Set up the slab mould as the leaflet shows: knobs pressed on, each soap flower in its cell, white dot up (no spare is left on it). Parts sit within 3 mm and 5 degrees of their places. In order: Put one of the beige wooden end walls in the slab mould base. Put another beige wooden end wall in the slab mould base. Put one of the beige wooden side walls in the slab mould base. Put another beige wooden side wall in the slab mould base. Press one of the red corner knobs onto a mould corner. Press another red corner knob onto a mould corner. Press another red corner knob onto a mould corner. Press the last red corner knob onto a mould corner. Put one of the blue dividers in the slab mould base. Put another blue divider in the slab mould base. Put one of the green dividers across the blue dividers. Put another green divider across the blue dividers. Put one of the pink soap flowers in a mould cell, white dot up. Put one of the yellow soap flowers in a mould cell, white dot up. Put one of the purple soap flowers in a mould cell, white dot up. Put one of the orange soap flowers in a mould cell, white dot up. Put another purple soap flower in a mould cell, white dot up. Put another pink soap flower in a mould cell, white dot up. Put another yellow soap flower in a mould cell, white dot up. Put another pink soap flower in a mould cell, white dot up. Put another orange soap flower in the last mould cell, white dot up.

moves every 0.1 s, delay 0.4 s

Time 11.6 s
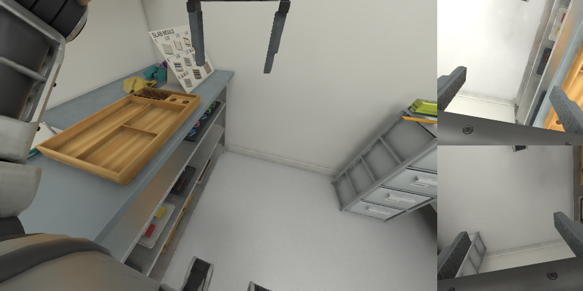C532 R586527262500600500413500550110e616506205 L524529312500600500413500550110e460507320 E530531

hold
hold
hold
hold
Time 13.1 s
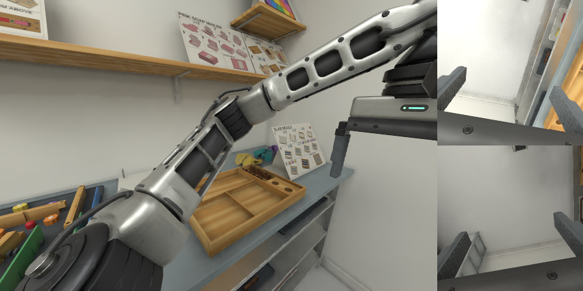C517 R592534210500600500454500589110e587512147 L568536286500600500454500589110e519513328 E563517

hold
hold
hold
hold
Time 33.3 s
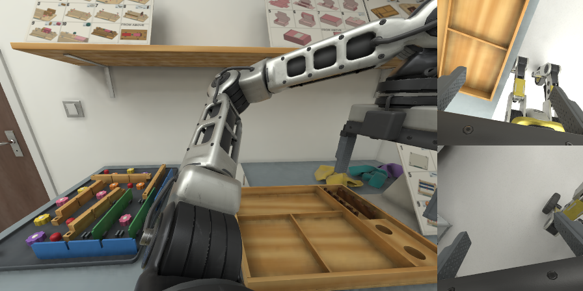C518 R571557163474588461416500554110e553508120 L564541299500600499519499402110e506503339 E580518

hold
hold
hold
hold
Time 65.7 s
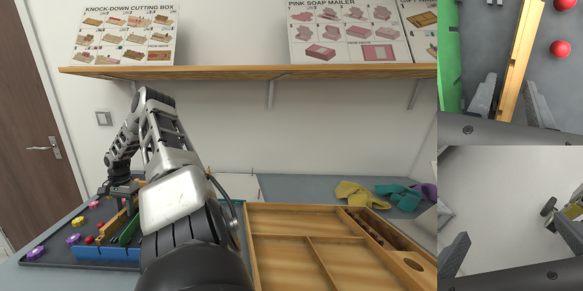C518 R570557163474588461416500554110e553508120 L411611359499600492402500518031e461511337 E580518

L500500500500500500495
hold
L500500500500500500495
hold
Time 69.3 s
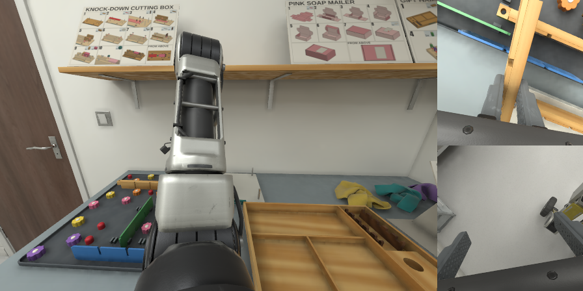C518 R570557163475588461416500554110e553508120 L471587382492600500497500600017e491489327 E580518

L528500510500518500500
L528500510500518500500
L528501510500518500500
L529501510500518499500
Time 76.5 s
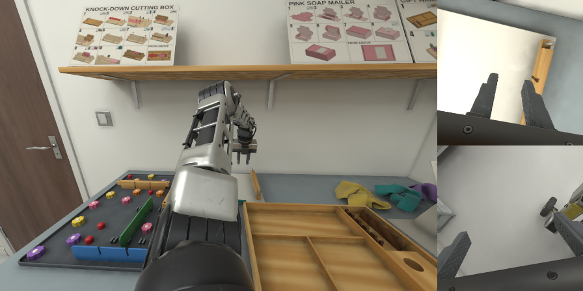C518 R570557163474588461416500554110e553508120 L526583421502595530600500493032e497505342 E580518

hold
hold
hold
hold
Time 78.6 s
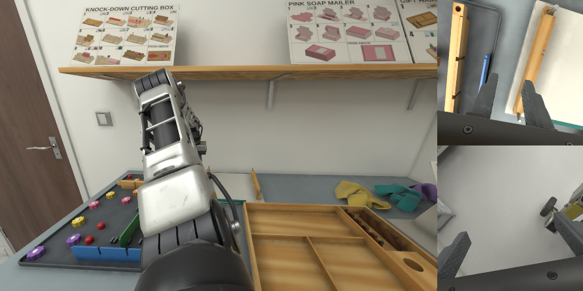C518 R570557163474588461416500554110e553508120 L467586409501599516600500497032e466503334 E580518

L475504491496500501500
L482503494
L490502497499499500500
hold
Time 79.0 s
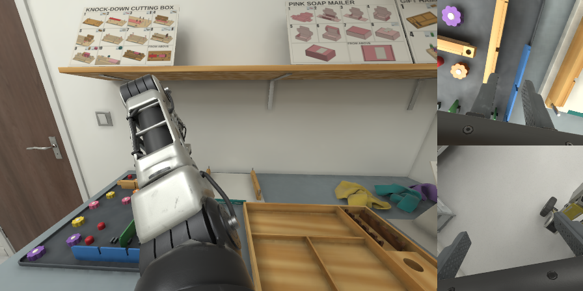C518 R570557163474588461416500554110e553508120 L450588403501600508600500499032e459506332 E580518

hold
hold
hold
L500508500
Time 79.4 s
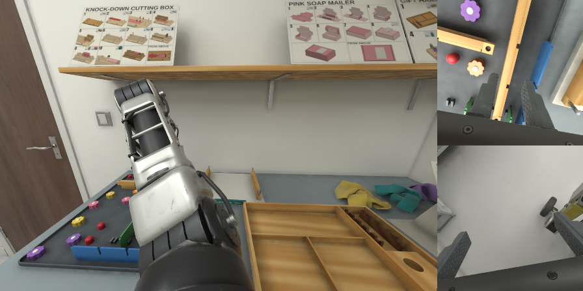C518 R570557163474588461416500554110e553508120 L445589401500600506600500500032e457508332 E580518

L500517500
L500525500
L500529501
L500529500
L500526500
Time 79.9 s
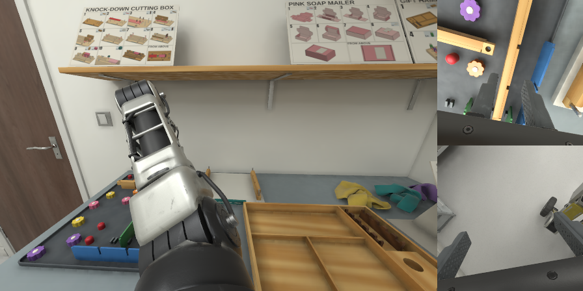C518 R570557163474588461416500554110e553508120 L445594401500600506600500500032e457509333 E580518

L501520500
L500514500
L500508500
hold
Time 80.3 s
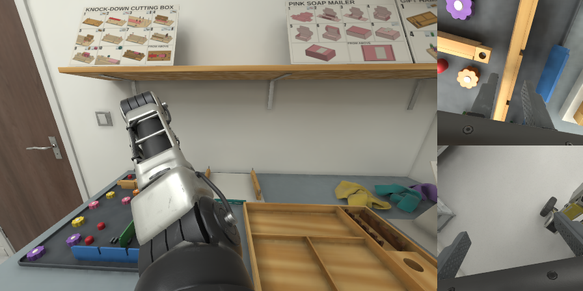C518 R570557163474588461416500554110e553508120 L445606401500600505600500500032e456515336 E580518

hold
hold
L500499500500500500493
hold
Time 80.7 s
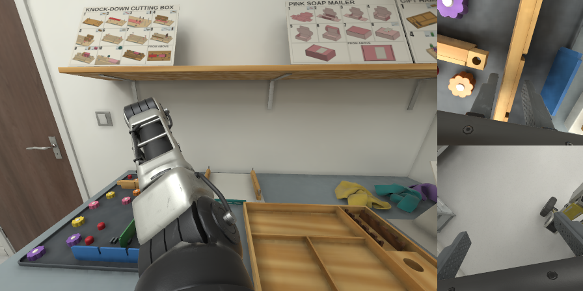C518 R570557163474588461416500554110e553508120 L446609401500600506600500500032e457517337 E580518

L500500500500500500493
hold
L500500500500500500493
hold
hold
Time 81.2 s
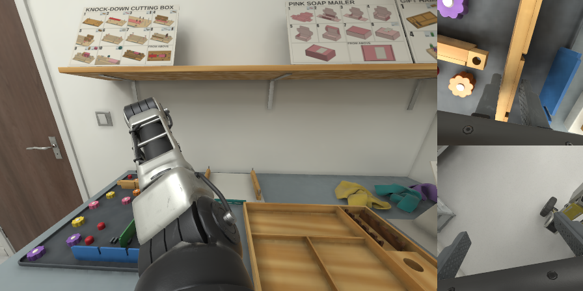C518 R570557163474588461416500554110e553508120 L446609401500600506600500500018e457517337 E580518

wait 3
L500491500
L500481500
L500471499
L501465499
L502463500500502500500
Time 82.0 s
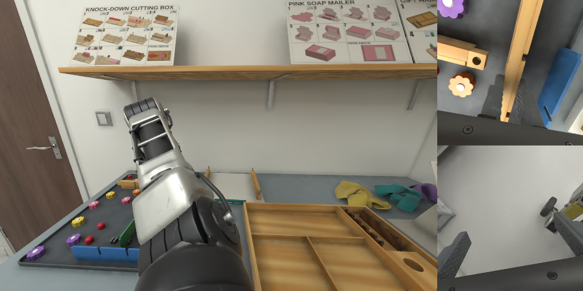C518 R570557163474588461416500554110e553508119 L446609401500600505600500500017e457516337 E580518

L505465501500504500500
L512476502500509501500
L519488503500513501500
L521496503499515500500
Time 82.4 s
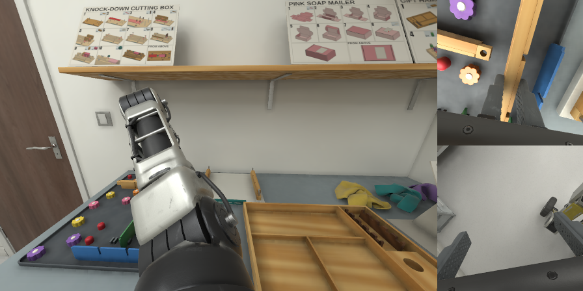C518 R570557163475588461416500554110e553508120 L446595401500600506600500499017e457509333 E580518

L521499503500516500500
L521500503500515501500
L520499503500515501500
L521499503500515500500
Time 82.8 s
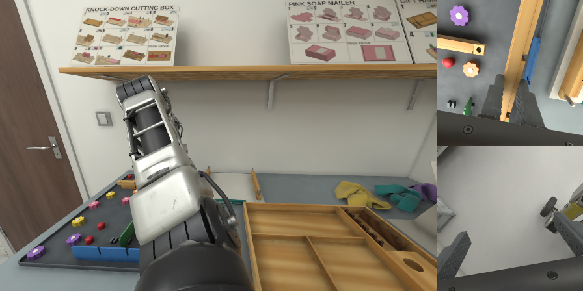C518 R570557163474588461416500554110e553508120 L452586402500600506599501484017e459506332 E580518

L521499503501515500500
L522500503501515501500
L522500503501516501500
L522500503500516500500
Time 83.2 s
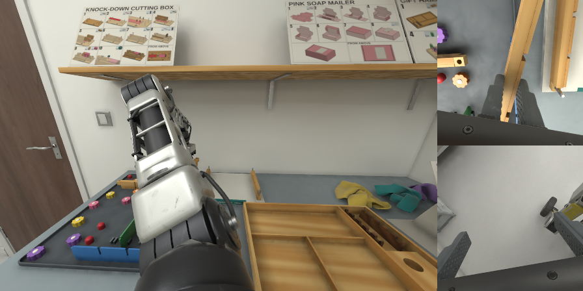C518 R570557163475588461416500554110e553508120 L462586404500600505591502459017e461506333 E580518

L521499503500515500500
L521499503501515500500
L521499503501515501500
L521499503501515501500
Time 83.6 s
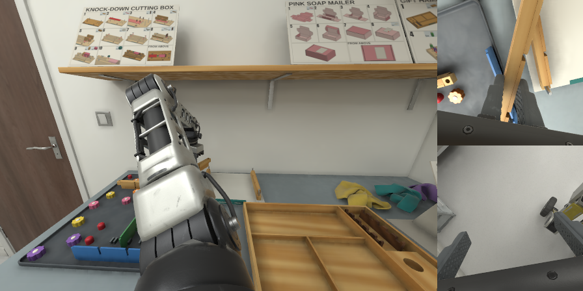C518 R570557163474588461416500554110e553508120 L472586405501600506578503438017e463506335 E580518

L521499503500515500500
L522500503500515500500
L522500504501515500500
L522500503501515500500
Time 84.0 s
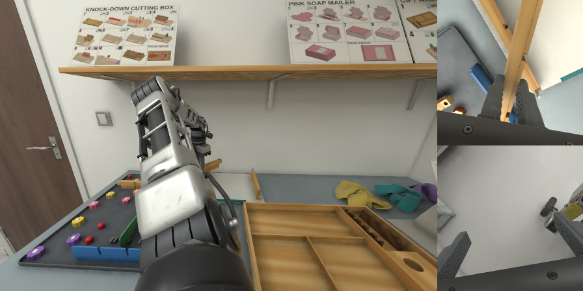C518 R570557163475588461416500554110e553508120 L480586406501600507564505424017e465507336 E580518

L521499503501515500500
L522499505501515500500
L522500510502515500500
L523501518504515501500
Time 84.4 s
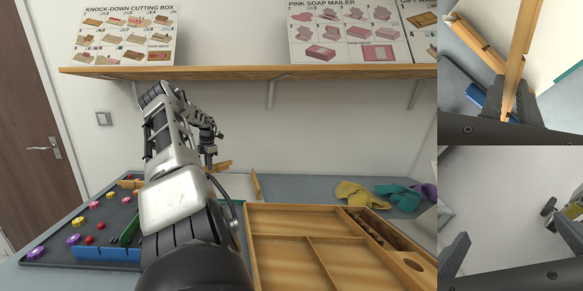C518 R570557163474588461416500554110e553508119 L490586408502600508542506410017e468509339 E580518

L524501526505513501500
L524502531506512501500
L523503532507511500500
L519502528506509500500
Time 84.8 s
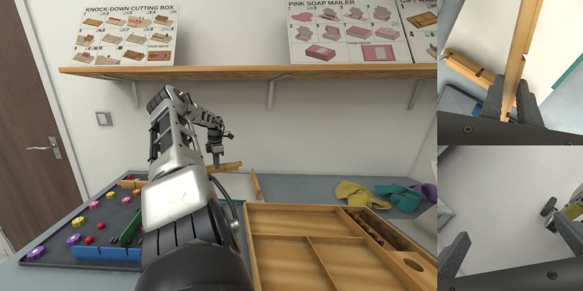C518 R570557163475588461416500554110e553508120 L499586412503600509523508403017e472513343 E580518

L516501523505508500500
L514501521504507500500
L511503517503505499500
L507507512502503499500
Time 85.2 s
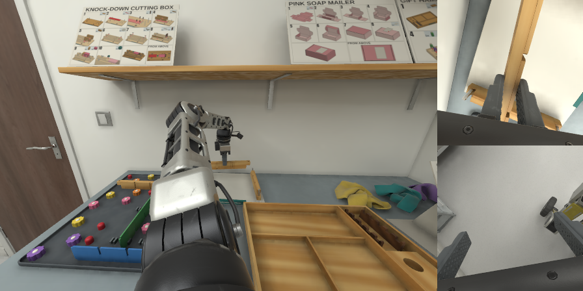C518 R570557163475588461416500554110e553508119 L509587424505598517505516402017e481524350 E580518

L505507509502502500500
L504506509502502500500
L504507508
L503511506501501500500
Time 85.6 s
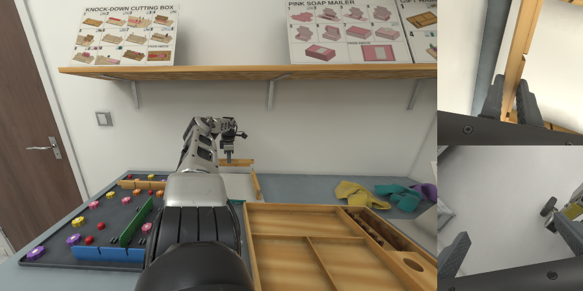C518 R570557163475588461416500554110e553508119 L514588432506598521497521402017e489532353 E580518

L501512504
L500507502
L500502501
hold
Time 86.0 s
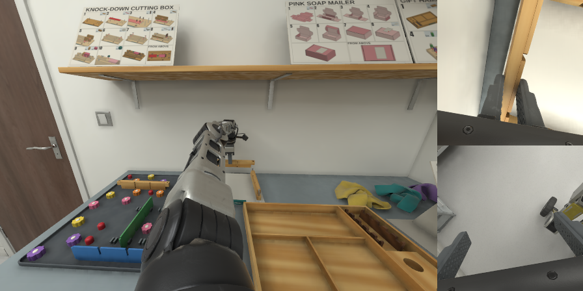C518 R570557163475588461416500554110e553508119 L516592436507597523494523403017e496537353 E580518

hold
L500500500
L500501500
L501502500499501500500
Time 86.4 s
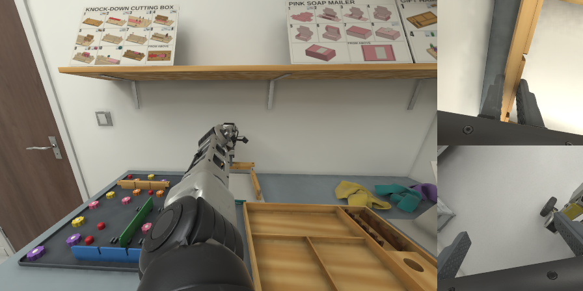C518 R570557163474588461416500554110e553508120 L516594437507597523494524403017e498539354 E580518

L501503500
L500503500
L500503500
L500503500
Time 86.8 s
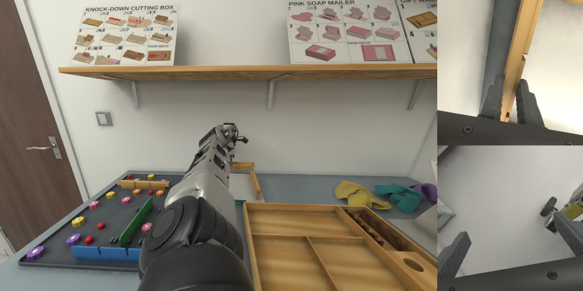C518 R570557163474588461416500554110e553508120 L516595437507597523494523403017e499539354 E580518

L500504500
L500503500
L500503500
L500502500
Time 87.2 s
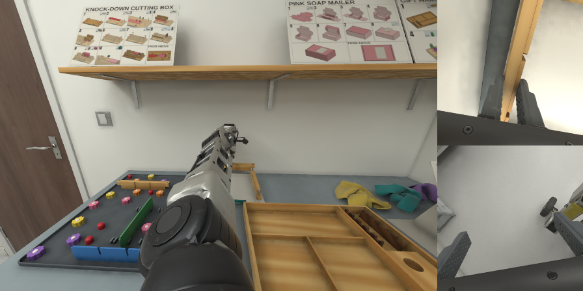C518 R570557163474588461416500554110e553508120 L516596437507597522493523403017e500541354 E580518

L500501500
hold
hold
L500500500500500500515
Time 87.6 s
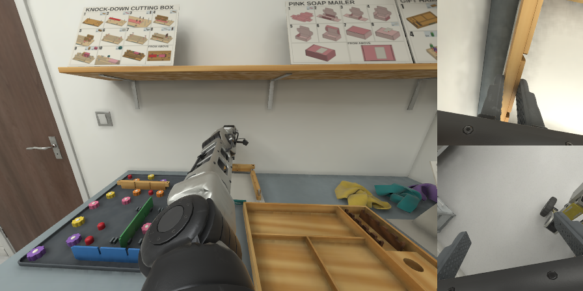C518 R570557163474588461416500554110e553508119 L516598437507597522493523403017e500542354 E580518

L500500500500500500513
hold
hold
hold
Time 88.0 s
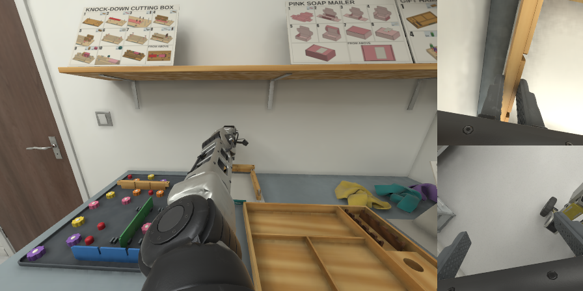C518 R570557163474588461416500554110e553508120 L516598437507597522493523403031e500542354 E580518

hold
L499495498e486490500
L498491496e478484499
L499489495e479487498
L499491495e483490498
L497491494e484492498
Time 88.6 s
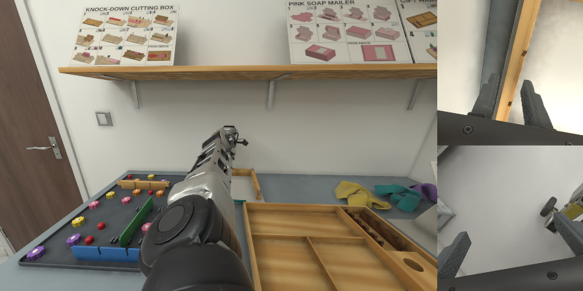C518 R570557163474588461416500554110e553509119 L516597436507597522493523403030e498540354 E580518

L492491494500500501500e483491497
L489491493
L489490493499500501500
L488492493499500502500
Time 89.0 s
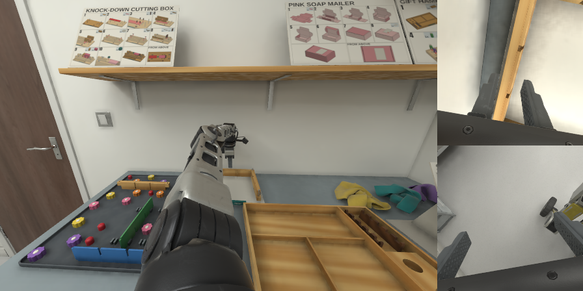C518 R570557163474588461416500554110e553509119 L515593434507597522493523403030e490536353 E580518

L483493493499500503500
L469496492499499504500
L457500491498499505500
L452502490497500506500
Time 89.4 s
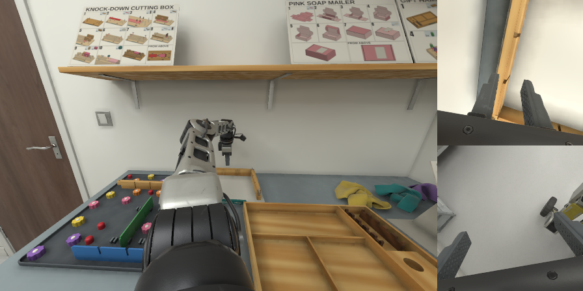C518 R570557163475588461416500554110e553508120 L510589431505597522492522403030e483531352 E580518

L453502490497500507500
L453502490497499508500
L453502490497499508500
L453501491497499507500
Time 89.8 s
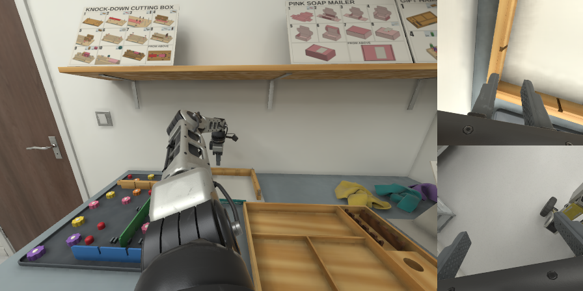C518 R570557163474588461416500554110e553508120 L494589427498598519492519402030e475524348 E580518

L453501491498499507500
L453501491498499507500
L454501490498499507500
L454501491497499507500
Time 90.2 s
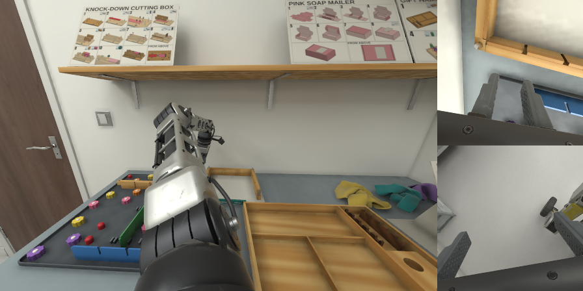C518 R570557163474588461416500554110e553508120 L470589423486598515491514401030e469520345 E580518

L454501491497499507500
L454501491498499507500
L454501490498498507500
L454502490498498507500
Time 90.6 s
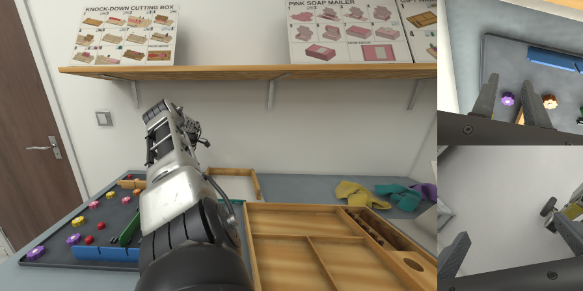C518 R570557163474588461416500554110e553508120 L450590418476596511491509401030e464519342 E580518

L454502491498499507500
L454501491498499507500
L456501491498498506500
L460501492498498506500
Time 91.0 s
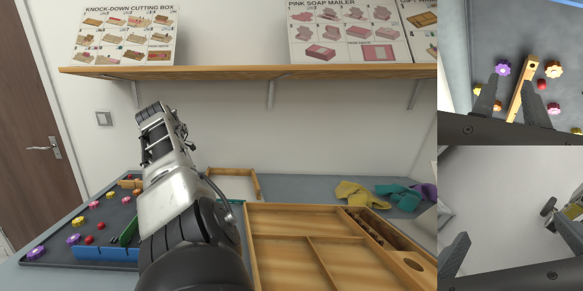C518 R570557163474588461416500554110e553508120 L432591414467594508493506400030e460520341 E580518

L466501493498499505500
L474500495498499504500
L483500497499499503500
L492500499
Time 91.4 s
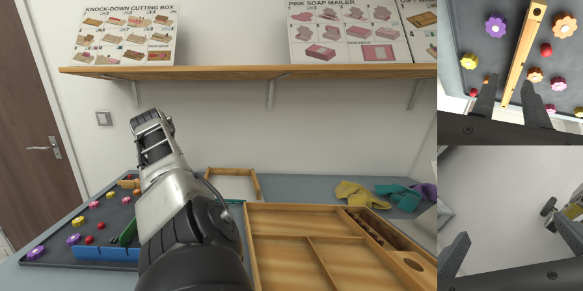C518 R570557163474588461416500554110e553508120 L413591410459591504494502400030e457525341 E580518

hold
hold
hold
L500508500
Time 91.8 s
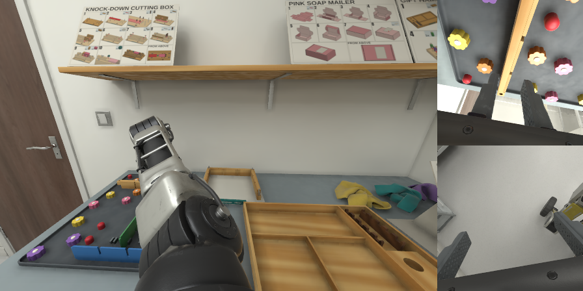C518 R570557163474588461416500554110e553508120 L405591409455589502495500400030e455529341 E580518

L498516500
L497524501
L496527501
L497527500
L497524500e497520501
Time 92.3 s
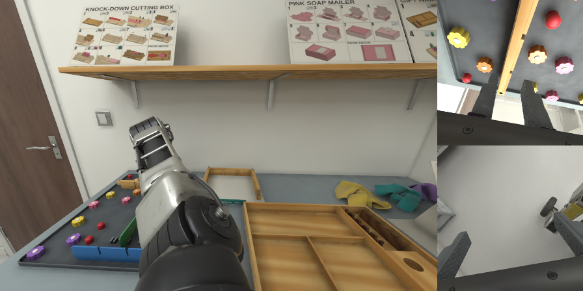C518 R570557163474588461416500554110e553508120 L405594409455589502495500400030e455531342 E580518

L498519500e497518500
L498514500e498514500
L498507500
hold
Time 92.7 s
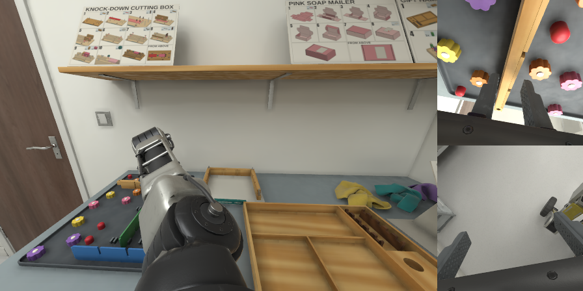C518 R570557163474588461416500554110e553508120 L403605409455589502495500400030e454540343 E580518

hold
hold
L501500500500500500493
hold
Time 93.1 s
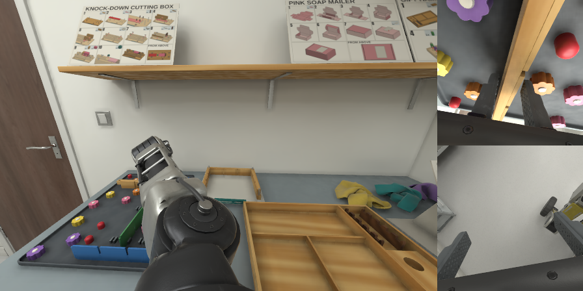C518 R570556163475588461416500554110e553508120 L402610409455589502495500400030e454543343 E580518

L500500500500500500493
hold
L500500500500500500493
hold
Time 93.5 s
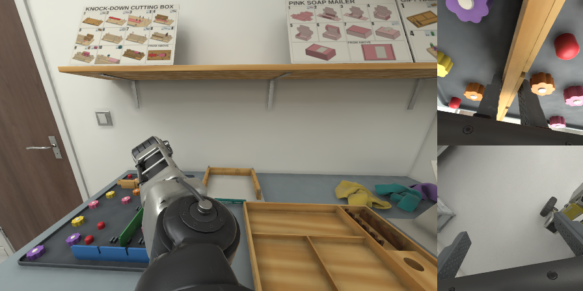C518 R570556163474588461416500554110e553508120 L403610409455589502495500400023e454543343 E580518

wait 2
L500489500
L500476500
L499463500e496479495
L501457499500499500500e497478495
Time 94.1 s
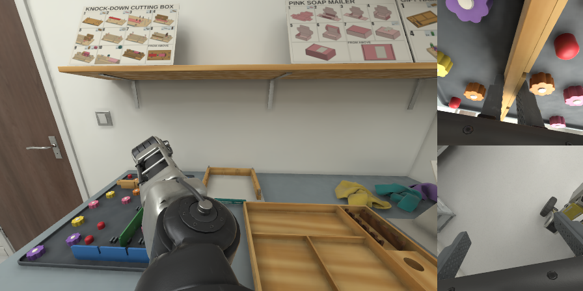C518 R570556163474588461416500554110e553508120 L403610409455589502495500400017e454543343 E580518

L506462497500494500500e503480498
L513471496500489500500e508485502
L517484495500485500500
L520495493500483500500
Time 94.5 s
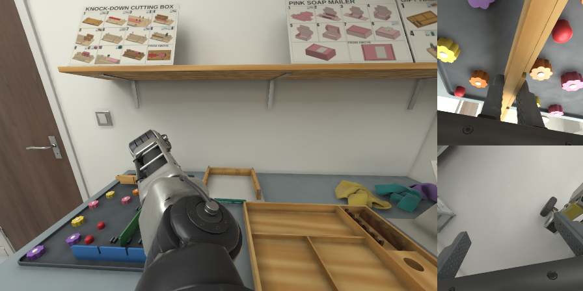C518 R570557163474588461416500554110e553509120 L403599409455589502496500400017e453535341 E580518

L522500493500482500500
L522500493500482500500
L522500493500482500500
L522500493499482500500
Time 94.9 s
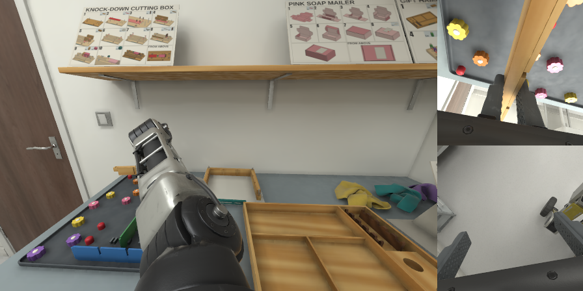C518 R570557163475588461416500554110e553508120 L409588407455589494514500401017e456530342 E580518

L522500493499482500500
L522501494500482500500
L522500493500482500500
L522500493500482500500
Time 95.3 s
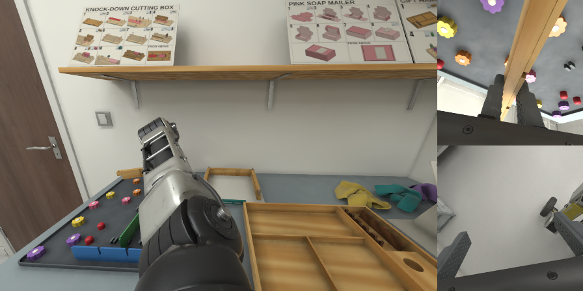C518 R570557163474588461416500554110e553508120 L418588404458589482540500408017e461531345 E580518

L523500494500482499500
L523500494500482499500
L523500493500482500500
L522500493500482500500
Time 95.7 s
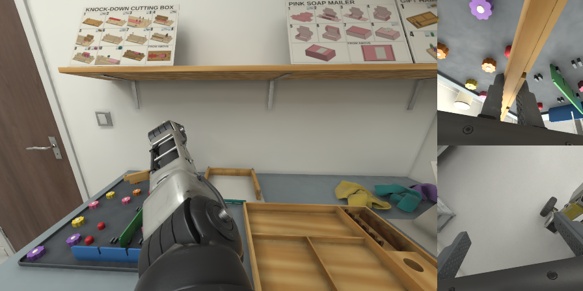C518 R570557163475588461416500554110e553508120 L429588401466589470566500425017e465533347 E580518

L523499494500482500500
L523499494500482500500
L524500494500482500500
L523500494500482500500
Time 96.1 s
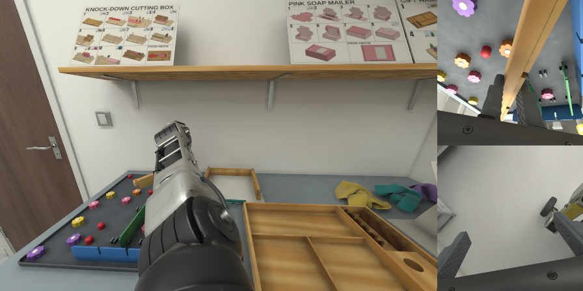C518 R570557163475588461416500554110e553508120 L438588398474589463582500443017e468534349 E580518

L523500494500482500500
L523500494500482499500
L523500495500482499500
L523499495500481500500
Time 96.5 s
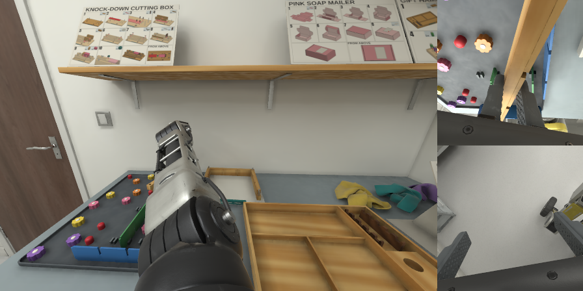C518 R570557163475588461416500554110e553508120 L448588396485589457595501468017e468533348 E580518

L523500495500481500500
L523500496500482500500
L523500496500482500500
L523499496500482500500
